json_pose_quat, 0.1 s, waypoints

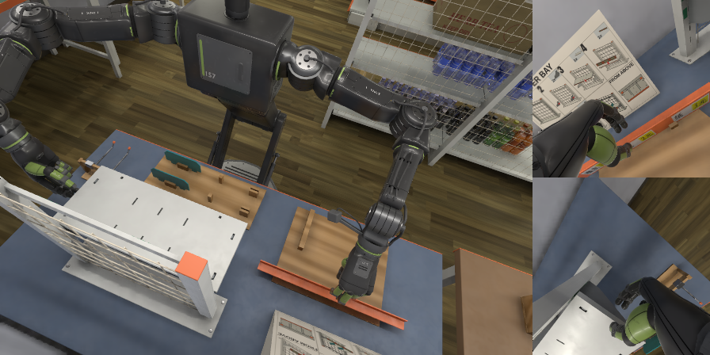R 547 -206 991, 1 92 -39, 4 -39 -92, 30, tips 15 24 124, 23 69 126, 6 69 126, -10 40 66, -22 40 59. L 478 504 908, -1 0 -100, -100 -2 1, 25, tips 15 -27 124, 23 -67 126, 6 -66 125, -10 -40 66, -21 -39 60. Base. Camera 734 313 1632, -55 -11 -83, -36 93 11
{"right": {"position": [0.547, -0.206, 0.991], "rotation": [0.553, -0.833, -0.016, -0.015], "gripper": 0.030, "thumb": [0.015, 0.024, 0.124], "index": [0.023, 0.069, 0.126], "middle": [0.006, 0.069, 0.126], "ring": [-0.010, 0.040, 0.066], "little": [-0.022, 0.040, 0.059]}, "left": {"position": [0.478, 0.504, 0.908], "rotation": [0.003, 0.713, -0.701, -0.001], "gripper": 0.025, "thumb": [0.015, -0.027, 0.124], "index": [0.023, -0.067, 0.126], "middle": [0.006, -0.066, 0.125], "ring": [-0.010, -0.040, 0.066], "little": [-0.021, -0.039, 0.060]}, "base": [0.000, 0.000, 0.000]}

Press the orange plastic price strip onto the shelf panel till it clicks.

{"right": {"position": [0.547, -0.207, 0.991], "rotation": [0.553, -0.833, -0.020, -0.021], "gripper": 0.031, "thumb": [0.015, 0.023, 0.124], "middle": [0.006, 0.070, 0.126], "little": [-0.021, 0.039, 0.058]}, "left": {"position": [0.477, 0.505, 0.900], "rotation": [0.000, 0.711, -0.703, -0.002], "gripper": 0.024, "index": [0.023, -0.066, 0.125], "middle": [0.006, -0.067, 0.125], "ring": [-0.010, -0.041, 0.066]}}
